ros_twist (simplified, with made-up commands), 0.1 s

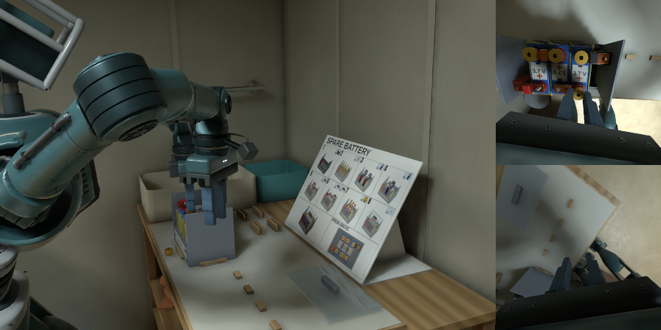R 365 -209 1000, -2 1 -100, -71 -70 1, 28. L 380 86 931, 0 1 -100, -18 -98 -1, 19. Base. Camera 158 -999 1289, 32 92 -23, 94 -34 -5

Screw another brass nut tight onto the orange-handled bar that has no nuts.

right_twist: {linear: {x: 0.000, y: 0.000, z: 0.000}, angular: {x: 0.00, y: 0.00, z: 0.00}}
right_gripper: {position: 0.028}
left_twist: {linear: {x: -0.009, y: -0.004, z: -0.001}, angular: {x: 0.01, y: 0.00, z: -2.08}}
left_gripper: {position: 0.000}
cmd_vel: {linear: {x: 0.000, y: 0.000}, angular: {z: 0.00}}
